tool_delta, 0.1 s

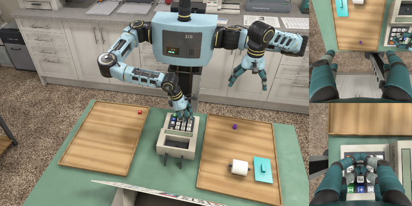R 132 843 850, 40 91 -10, -24 -1 -97, 0, tips 19 -6 130, 19 5 131, -19 6 131, -19 -5 131. L 359 609 806, 0 100 0, -97 0 24, 112, tips 19 66 131, 19 -66 131, -19 -66 131, -19 66 131. Base. Camera 909, -2 66 75, 100 4 0

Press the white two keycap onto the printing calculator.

R500500499500500500501t500510495i500483491m500482490r500517490 L501500500 B500500500
